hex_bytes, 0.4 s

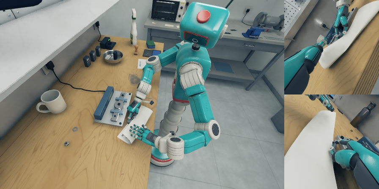R -4 575 366, 10 93 -35, -77 -15 -62, 0, tips 22 52 62, 19 73 79, 4 26 42, -7 25 39, -14 25 36. L 39 548 252, -35 91 22, 77 41 -49, 20, tips 36 -69 49, 17 -96 63, 3 -102 67, -11 -96 64, -26 -81 56. Camera 1550, 5 73 68, 100 -6 0

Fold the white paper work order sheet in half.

800800800800800800FFF8008008008008008008008008008008008008008008007F98758EF800800800AD3800800800800800800800800800800800800800800800
